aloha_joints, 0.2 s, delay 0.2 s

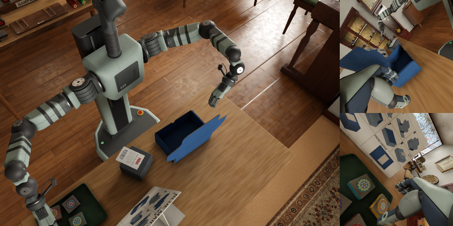R joints 108 96 92 77 67 4 -103, 413 -643 886, 6 -10 -99, 98 -18 8, 76, tips 13 -5 105, 18 84 106, 3 84 105, -10 84 102. L joints 116 52 72 80 68 -50 -138, 494 246 919, 0 -9 -100, -2 100 -9, 44, tips 13 -10 104, 18 -68 105, 4 -67 105, -11 -68 102. Torso joints 605. Base. Camera 873 -478 2017, -37 39 -84, 71 70 1
[2.029, 0.915, 1.260, 1.403, 1.194, -0.879, -2.409, 0.55, 0.013, -0.010, 0.104, 0.018, -0.068, 0.105, 0.004, -0.067, 0.105, -0.011, -0.068, 0.102, 1.892, 1.676, 1.610, 1.341, 1.178, 0.063, -1.802, 0.94, 0.013, -0.005, 0.105, 0.018, 0.084, 0.106, 0.003, 0.084, 0.105, -0.010, 0.084, 0.102, 0.605, 0.000, 0.000, 0.000]

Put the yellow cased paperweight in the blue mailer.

[2.029, 0.915, 1.260, 1.404, 1.195, -0.879, -2.409, 0.55, 0.013, -0.010, 0.104, 0.018, -0.068, 0.105, 0.004, -0.067, 0.105, -0.011, -0.069, 0.102, 1.804, 1.550, 1.491, 1.083, 1.042, -0.040, -1.854, 0.94, 0.013, -0.005, 0.105, 0.018, 0.084, 0.106, 0.003, 0.084, 0.105, -0.010, 0.084, 0.102, 0.605, 0.000, 0.000, 0.000]
